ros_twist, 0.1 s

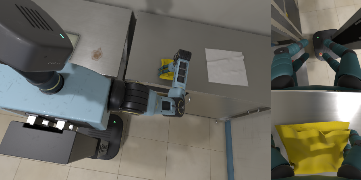R 426 -465 906, 0 2 -100, -2 100 2, 112, tips 18 -92 115, 19 75 126, -19 74 127, -19 -90 116. L 197 74 885, -9 -57 -82, -99 17 -1, 31, tips 19 24 131, 19 -24 131, -19 -24 131, -19 24 131. Camera -83 -220 1822, 36 -3 -93, 16 -98 9

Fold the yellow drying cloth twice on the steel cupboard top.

right_twist: {linear: {x: -0.009, y: 0.005, z: 0.100}, angular: {x: 0.00, y: 0.00, z: 0.00}}
right_gripper: {position: 0.112}
right_thumb: {thumb_x: 0.000, thumb_y: 0.000, thumb_z: 0.000}
right_index: {index_x: 0.000, index_y: 0.000, index_z: 0.000}
right_middle: {middle_x: 0.000, middle_y: 0.000, middle_z: 0.000}
right_ring: {ring_x: 0.000, ring_y: 0.000, ring_z: 0.000}
left_twist: {linear: {x: 0.000, y: 0.000, z: 0.000}, angular: {x: 0.00, y: 0.00, z: 0.00}}
left_gripper: {position: 0.032}
left_thumb: {thumb_x: 0.000, thumb_y: 0.000, thumb_z: 0.000}
left_index: {index_x: 0.000, index_y: 0.000, index_z: 0.000}
left_middle: {middle_x: 0.000, middle_y: 0.000, middle_z: 0.000}
left_ring: {ring_x: 0.000, ring_y: 0.000, ring_z: 0.000}
